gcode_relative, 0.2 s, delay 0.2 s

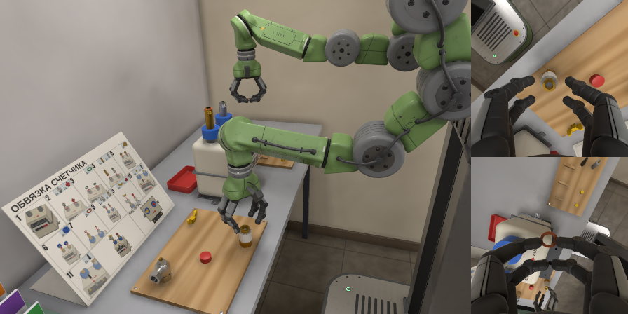R 537 -178 985, 0 -1 -100, -94 -34 0, 19, tips 18 -18 131, 18 17 131, -18 10 127, -18 -9 127. L 426 216 793, -1 0 -100, 64 77 -1, 47, tips 18 32 147, 18 -32 147, -18 -32 146, -18 31 147. Base. Camera 147 891 1370, 35 -81 -46, -93 -36 -7

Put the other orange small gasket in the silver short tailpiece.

T1 G91 G1 X22.8 Y25.9 Z9.7 A0.0 B0.0 C0.0 S4.1
T2 G91 G1 X0.1 Y0.3 Z-0.2 A0.0 B0.0 C0.0 S47.8
